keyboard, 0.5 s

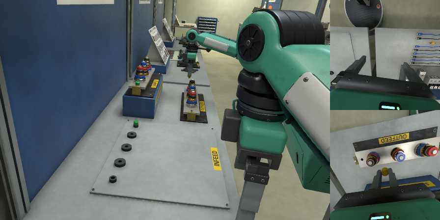R 166 366 1384, 1 100 -1, -8 -1 -100, 20. L 133 243 293, 0 100 1, -24 1 -97, 110. Camera 537, 3 40 92, 100 -7 0

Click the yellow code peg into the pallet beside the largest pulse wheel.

R> d26 f14 w101 x20
